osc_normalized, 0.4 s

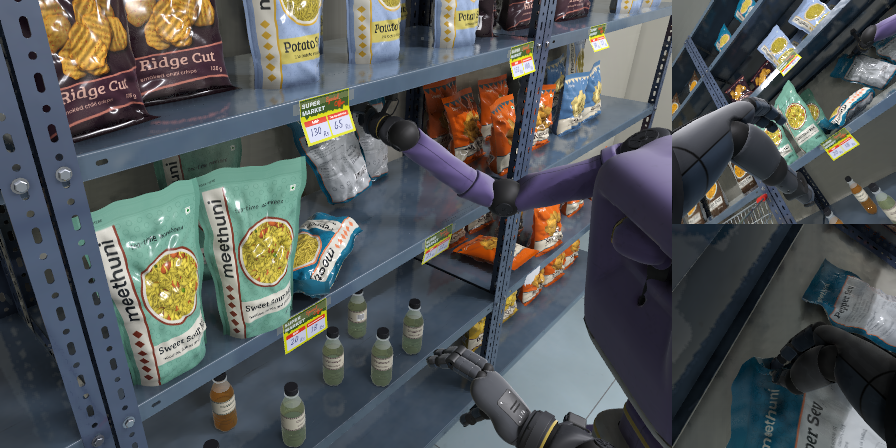R 730 -522 1199, 96 -14 22, -13 -99 -10, 0, tips 17 35 106, 26 48 109, 7 48 109. L 565 217 974, 63 -57 -53, -41 34 -85, 83, tips 17 11 104, 26 -92 107, 7 -92 107. Camera 732 795 1547, 0 -89 -46, -100 0 -1

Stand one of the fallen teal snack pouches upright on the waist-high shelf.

[0.230, -0.080, -0.006, 0.033, 0.006, 0.097, 1.00, 0.000, 0.000, 0.000, 0.000, 0.000, 0.000, 0.000, 0.000, 0.000, 0.000, 0.000, 0.000, 0.000, 0.000, 0.000, -1.00, 0.000, 0.000, 0.000, 0.000, 0.000, 0.000, 0.000, 0.000, 0.000]
